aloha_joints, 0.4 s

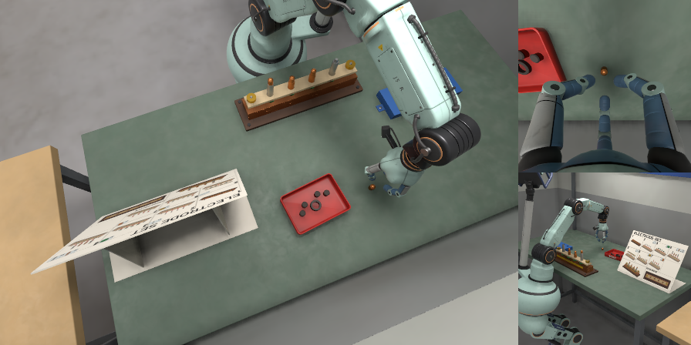R joints -19 29 70 -4 71 -50, 538 182 86, -1 0 -100, 35 94 0, 33, tips 0 -25 147, 21 12 146, -22 13 146. Torso joints 166. Base. Camera 670 -168 760, -30 4 -95, 19 98 -2
[-0.330, 0.503, 1.222, -0.062, 1.241, -0.870, 0.23, 0.000, -0.025, 0.147, 0.021, 0.012, 0.146, -0.022, 0.013, 0.146, 0.166, 0.000, 0.000, 0.000]

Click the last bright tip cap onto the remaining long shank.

[-0.326, 0.549, 1.238, -0.064, 1.169, -0.869, 0.23, 0.000, -0.025, 0.147, 0.021, 0.012, 0.146, -0.022, 0.013, 0.146, 0.166, 0.000, 0.000, 0.000]
